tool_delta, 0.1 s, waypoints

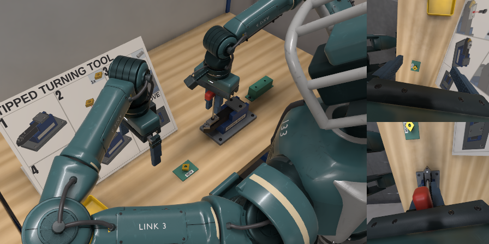R 87 653 654, 0 100 0, -78 0 62, 17. L -97 609 484, 0 100 0, -67 0 74, 110. Base. Camera 785, 0 74 67, 100 -1 0

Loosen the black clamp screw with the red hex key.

R501499502500500447483 L500500500500499501500 B500500500
